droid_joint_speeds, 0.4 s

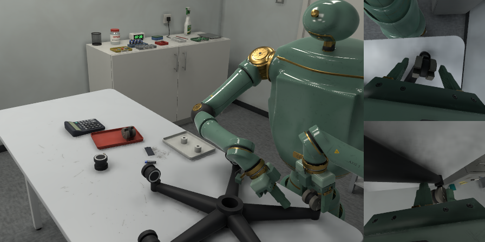R joints 66 20 -75 96 108 -68 -30, 410 91 53, -26 70 -67, -94 -35 0, 0. L joints 72 38 -75 126 128 -134 113, 352 149 72, -20 8 -98, 37 93 0, 78. Torso joints 229. Base. Camera 1234 456 698, -64 -64 -42, -72 70 3

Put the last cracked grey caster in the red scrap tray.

[-0.05, -0.02, 0.00, -0.06, -0.02, 0.02, -0.07, 1.00, -0.09, -0.01, 0.04, -0.02, -0.05, -0.03, -0.02, 0.29, 0.000, 0.000, 0.000, 0.000]
